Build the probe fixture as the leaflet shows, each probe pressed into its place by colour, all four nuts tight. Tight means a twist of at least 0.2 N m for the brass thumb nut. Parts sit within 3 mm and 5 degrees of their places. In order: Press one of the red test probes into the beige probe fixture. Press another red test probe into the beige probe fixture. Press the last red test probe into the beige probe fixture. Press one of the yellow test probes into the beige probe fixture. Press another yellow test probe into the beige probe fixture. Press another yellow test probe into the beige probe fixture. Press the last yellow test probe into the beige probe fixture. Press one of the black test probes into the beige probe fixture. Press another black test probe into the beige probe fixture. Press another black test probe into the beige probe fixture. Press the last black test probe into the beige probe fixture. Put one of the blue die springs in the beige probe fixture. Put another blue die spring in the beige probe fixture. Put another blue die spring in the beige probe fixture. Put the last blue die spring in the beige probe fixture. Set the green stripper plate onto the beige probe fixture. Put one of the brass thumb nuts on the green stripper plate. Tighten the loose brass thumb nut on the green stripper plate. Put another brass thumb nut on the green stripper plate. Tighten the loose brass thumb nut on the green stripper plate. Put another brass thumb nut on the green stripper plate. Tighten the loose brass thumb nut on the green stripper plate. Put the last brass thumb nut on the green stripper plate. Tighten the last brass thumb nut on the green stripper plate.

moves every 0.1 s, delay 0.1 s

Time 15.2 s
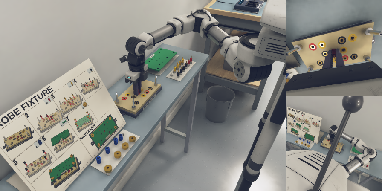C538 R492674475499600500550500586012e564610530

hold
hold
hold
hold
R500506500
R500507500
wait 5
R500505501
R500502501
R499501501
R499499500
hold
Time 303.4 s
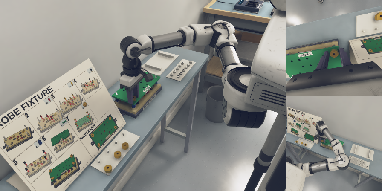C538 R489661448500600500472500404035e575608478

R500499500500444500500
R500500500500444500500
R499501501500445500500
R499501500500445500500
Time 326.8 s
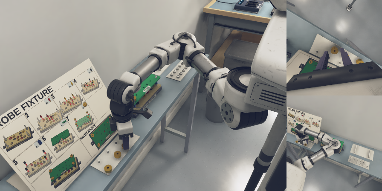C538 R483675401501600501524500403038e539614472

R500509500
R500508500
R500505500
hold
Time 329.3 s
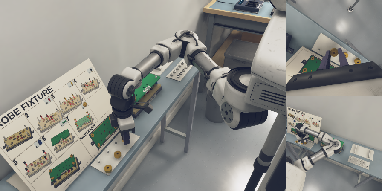C538 R484668403500600501536500407025e541611472

R506484516500482500500
R507483517500481500500
R508481517500480500500
R507482517500480500500
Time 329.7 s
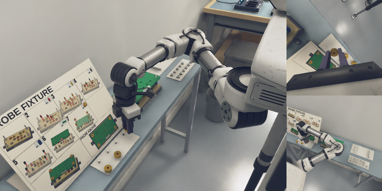C538 R487661410500600500559500419025e549610475

R506484520500480500500
R505488524500480499500
R504492528500480499500
R502495530500481500500e522501504
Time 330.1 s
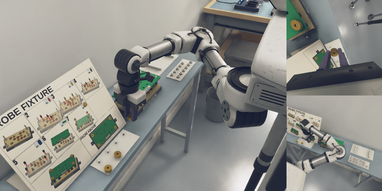C538 R489656419500600500580500439025e557611477

R502495533500481500500e526492503
R503494535500480500500
R504492535500480500500
R504492534501480500500e522496501
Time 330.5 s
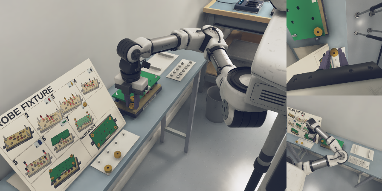C538 R490654433500600500593500464025e567610478

R503492534501480500500e521486499
R502493535501480500500
R502496538500480500500
R503500541500480500500e518500500
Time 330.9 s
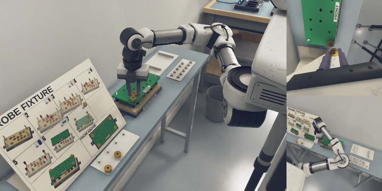C538 R491651447500600500600500491025e574608478

R504500543500480500500e519491498
R505499543501480500500
R505500541500480500500
R505501539500480500500
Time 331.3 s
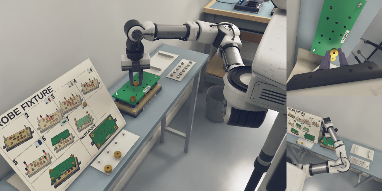C538 R493651465500600500598500519025e581608478

R505500540500480500500
R505498541501480500500e508495498
R505500541501480500500e506488497
R504502541501481500500
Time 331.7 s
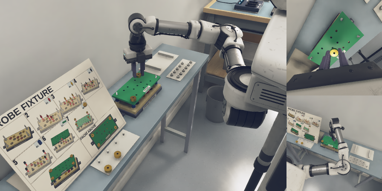C538 R495651481500600500589500546025e584607477

R503503538500481500500
R502505535500482500500
R502505530500484500500
R502506526501487500500
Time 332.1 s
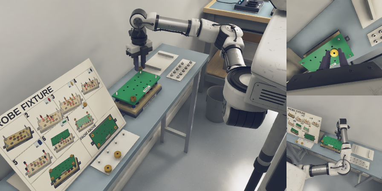C538 R496653496500600499575500567025e583609478

R502507519501489500500
R501509512501491500500
R500509506500494500500
R500507502500497500500
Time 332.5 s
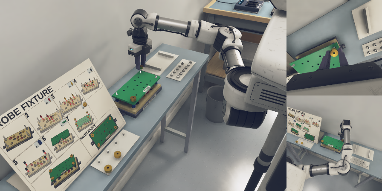C538 R496656501500600500565500576025e582611478

hold
R500500500500499501500
hold
R500500500500500500500
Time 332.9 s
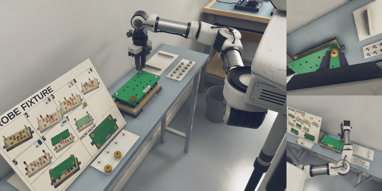C538 R496657502499600500564501577025e583611478

hold
hold
hold
R500501499
R499502499
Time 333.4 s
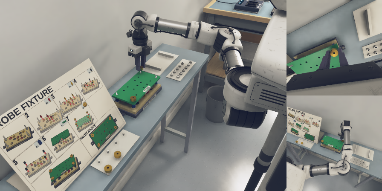C538 R496657501500600500564500577025e583611478

R499503499
R500502500
hold
hold
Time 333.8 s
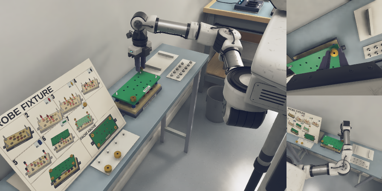C538 R496658501500600500564500577025e583612478

R500500500
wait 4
R500501500
hold
R500502500
R500502500
R500502500
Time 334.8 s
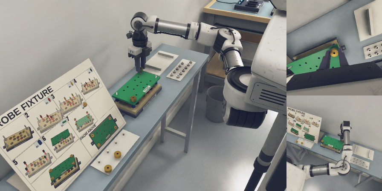C538 R496659501500600500564500577025e583612478

hold
R500501500
hold
hold
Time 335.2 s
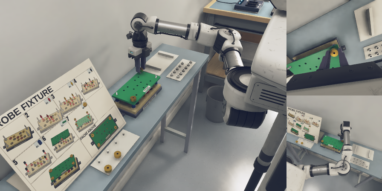C538 R496659501500600500564500576025e583612478

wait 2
R500501500
hold
R500502499
R500502499
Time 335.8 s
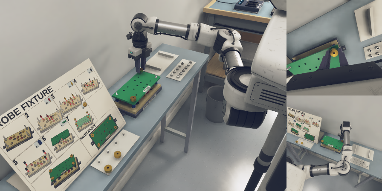C538 R496660501500600500564500576025e583613478

R500502500
R500503500
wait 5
R500503499500508500500
R500503499500518500500
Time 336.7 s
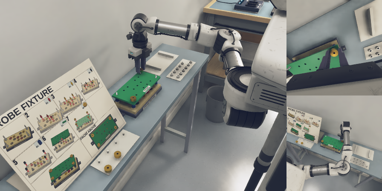C538 R496660501500600500565500576025e583613478

R500503499500531500500
R500503499499540500500
R500503499499545500500
R500503499499546500500
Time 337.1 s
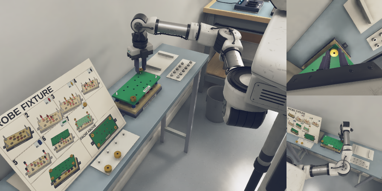C538 R496660501500600500592500540025e583611478

R500503499500547500500
R500502499500547500500
R500502499499547500500
R500502499499547500500
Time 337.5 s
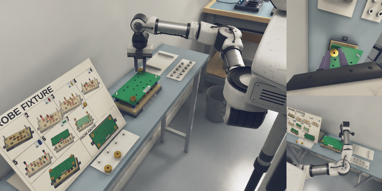C538 R496660501500600501597500476025e583609478

R500502499500547500500
R500502499500546500500
R501503499500546500500
R501503499500547500500
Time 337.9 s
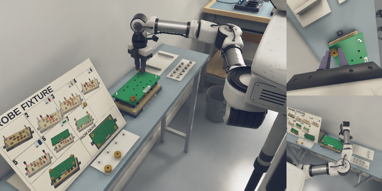C538 R496660501500600501563500422025e583607477

R501503499499547500500
R501503499499547500500
R501503499500546500500
R501503499500546500500
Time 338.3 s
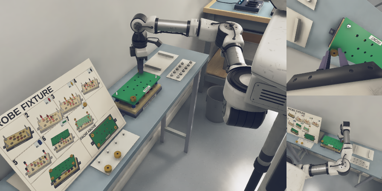C538 R496660501500600501503501400025e583605477

R501503499499547500500
R501503499499547500500
R501503498499547500500
R500502498499547500500
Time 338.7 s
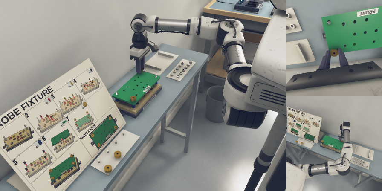C538 R496660501500600501442500418025e583602476

R500503499499547499500
R500503499499546499500e499497499
R500503499499546500500
R500503499500546500500
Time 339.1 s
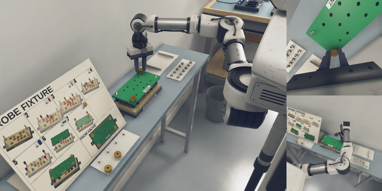C538 R496660501500600500405500470025e583600476

R500503499500547500500
R500503499499547500500
R500503499499547500500
R500502499499547500500
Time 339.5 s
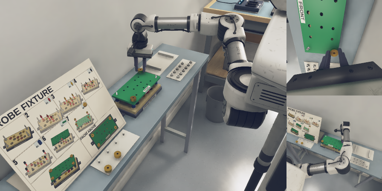C538 R496660501500600500406500534025e582596475

R500502499500547500500
R500502499500546500500
R499501499499546500500
R499501499499545500500
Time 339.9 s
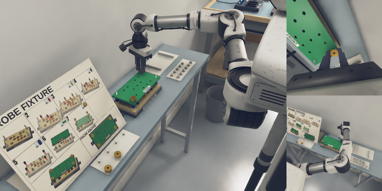C538 R496660501500600500445500584025e581591473

R499501499500537500500
R499501499500526500500
R499501499500514500500
hold
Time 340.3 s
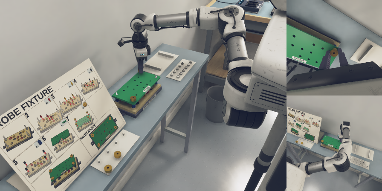C538 R496660501500600500489500599025e580588472

hold
hold
R500501499500500500514
R499501499500500500510
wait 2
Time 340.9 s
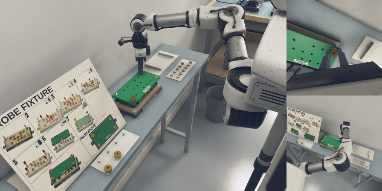C538 R496660501500600500492500600030e580588472

R500501499
hold
R501500501500496500500
R500500501500488500500
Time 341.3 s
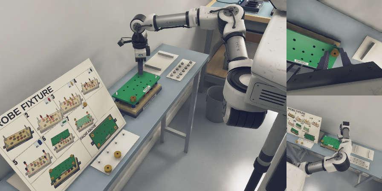C538 R496660501500600500490500599035e580588472

R500500500500479500500
R500501500500471500500e503511504
R500501500500462500500
R501500500500453500500
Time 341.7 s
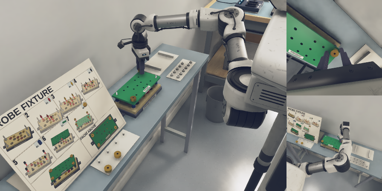C538 R496661501500600500452500588035e581592473

R500500500500447500500
R500500500500445500500
R500501500500444500500
R500500500500444500500
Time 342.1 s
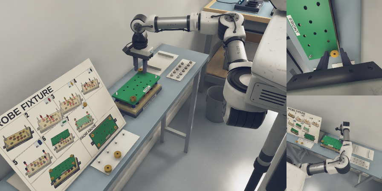C538 R496661501500600500405500531035e582597475

R500500500500444500500
R500500500500445500500
R501501500500445500500
R501500501500444500500
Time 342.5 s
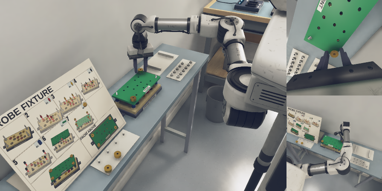C538 R496661501500600500411500455035e583601476

R501500501500444500500
R499500500500444500500
R499500500500444500500
R499500500500444500500
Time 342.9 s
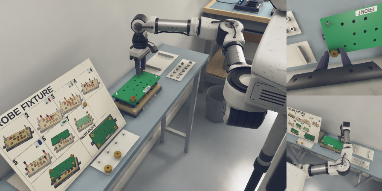C538 R496661501500600500470500405035e583604477

R500500500500444500500
R500499500500444500500
R500500500500444500500
R500501500500444500500
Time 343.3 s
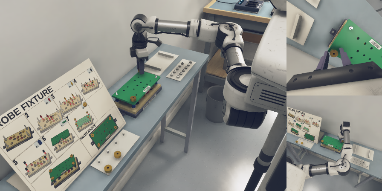C538 R496661501500600500546500411035e583607477

R500501500500444500500
R500500500500444500500
R500500500500444500500
R500500500500445500500
